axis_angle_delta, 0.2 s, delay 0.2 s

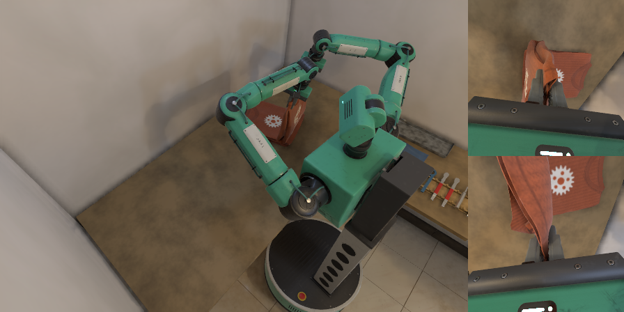R 520 -321 359, 17 7 -98, 91 36 19, 8. L 436 -118 355, 17 8 -98, 92 34 19, 8. Base. Camera -165 709 1242, 49 -39 -78, -66 -75 -3

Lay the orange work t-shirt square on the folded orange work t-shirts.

right position: 1.2 -4.5 -0.9; rotation: -0.33 0.73 0.60 2.3; gripper: 0.5
left position: 0.5 -4.8 -1.0; rotation: -0.29 0.70 0.65 2.2; gripper: 0.7
base: 0.0 0.0 0.0
